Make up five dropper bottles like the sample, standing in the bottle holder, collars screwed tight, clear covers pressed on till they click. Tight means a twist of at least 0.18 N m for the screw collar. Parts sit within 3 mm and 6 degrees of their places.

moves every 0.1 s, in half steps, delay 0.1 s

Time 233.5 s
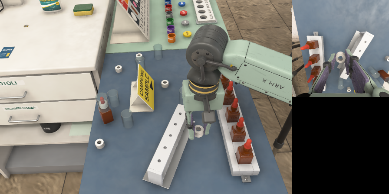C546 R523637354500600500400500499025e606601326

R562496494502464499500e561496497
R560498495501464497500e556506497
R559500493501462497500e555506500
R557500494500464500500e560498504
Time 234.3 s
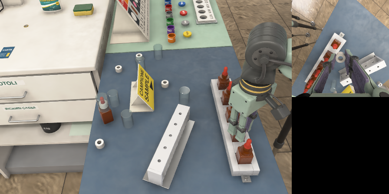C546 R551636351500600500418500443025e633602326

R530512497500470500500e538500508
R515516499499476498500
R504518500501484497500
hold
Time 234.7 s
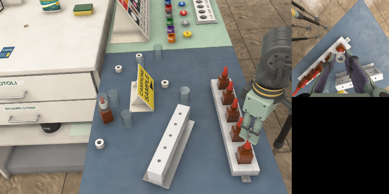C546 R557639351500600500431500427025e641603328

R502504499500498500500
R502500499
hold
hold
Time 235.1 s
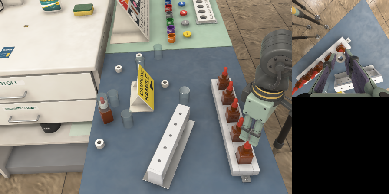C546 R557640350500600500433500426025e641603328

R498502501
R498506501
R500510500
R500512500
R500514500
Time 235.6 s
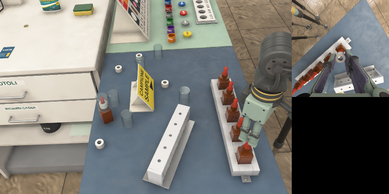C546 R557642350500600500433500426025e641603328

R498516501
R497514499
R497514499
R500514500
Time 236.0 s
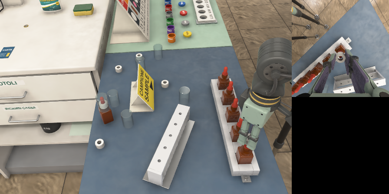C546 R556645350500600500433500426025e641604327

R500512500
R500510500
R500508500
hold
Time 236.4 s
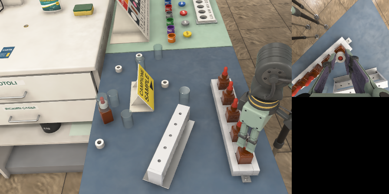C546 R556648350500600500433500426025e641605327

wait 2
R500502500
R502506499
R502508499
R502510499
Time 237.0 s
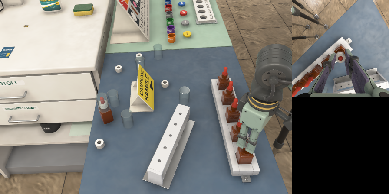C546 R557648350500600500433500426025e642606327

R502510499
R500510500
R498508501
R498506501
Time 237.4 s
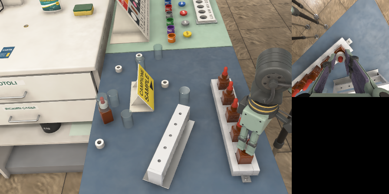C546 R557650350500600500433500426025e642607327

hold
hold
R500506500500516500500
R499506498500530500500
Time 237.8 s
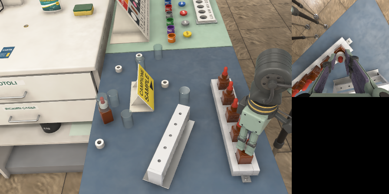C546 R557651350500600500432500427025e642607327

R499506498500536500500e498508496
R500506500500538500500e504494503
R500506500500538500500e503498501
R500506500500538500500
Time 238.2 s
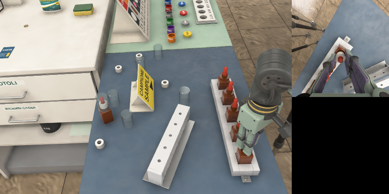C546 R557651350500600501417500445025e642608326

R500506500500538500500
R500504500500538500500
R500506500500538500500e499504498
R500506500500538500500e504490505
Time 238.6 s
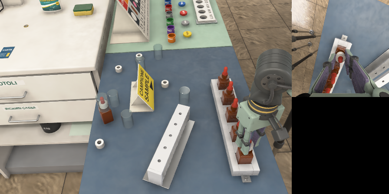C546 R556651350500600501404500473025e641611325

R502506499499538498500e501496502
R500506500499538498500
R500506500500538500500
R500506500500538500500e502504499
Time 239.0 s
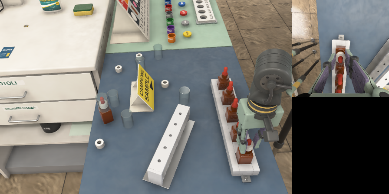C546 R556651350500600500400500501025e641610325

R500506500500538500500e507488505
R502506499500538500500e504496503
R501506497500538500500e498510496
R501506497500538500500e500502500
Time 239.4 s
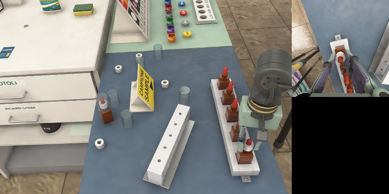C546 R557651350500600500404500528025e641610325

R502506499500538500500e505490506
R502506499499538498500e501496502
R500506500499538498500
R500506500500538500500
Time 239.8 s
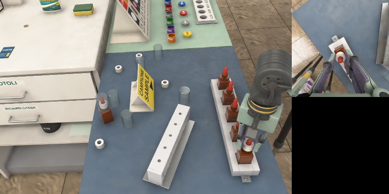C546 R556651350500600500415500553025e641610325

R500506500500538500500e500504500
R500506500500538500500e505486506
R500506500500538500500e501494502
R500506500500538500500e496512495
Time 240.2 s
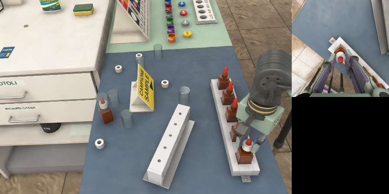C546 R556651350500600500431500573025e641610325

R498506501500538500500e492518493
R498506501500538500500e497504499
R498506501500538500500e504488505
R500506500500536500500e504496503
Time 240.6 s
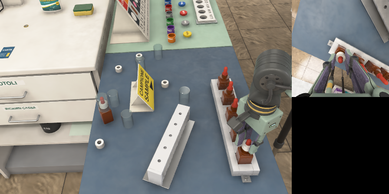C546 R556651350500600500457500590025e640611324

R500506500500522500500
hold
hold
R500506500500516500500
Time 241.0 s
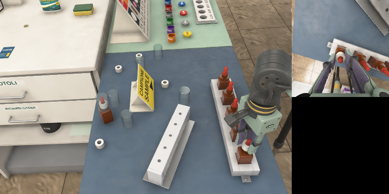C546 R556651350500600500469500595025e640611325

R500506500500532500500e500500500
R500506500500538500500e504488505
R500508500500538500500e501496502
R500508500500538500500
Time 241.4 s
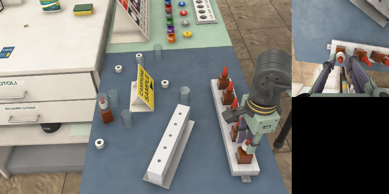C546 R556651350500600500487500599025e641610325

R498506501500538500500
R499506503500538500500e498502501
R501506502500538500500e505488506
R501506502500538500500e501496502
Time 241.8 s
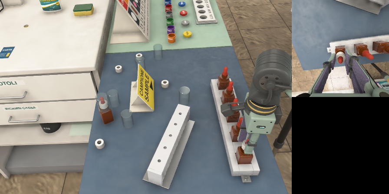C546 R556651350500600500518500598025e640611324

R498506501500538500500e496508497
R498506501500538500500e500502500
R501506502500538500500e504490505
R501506502500538500500e503498501
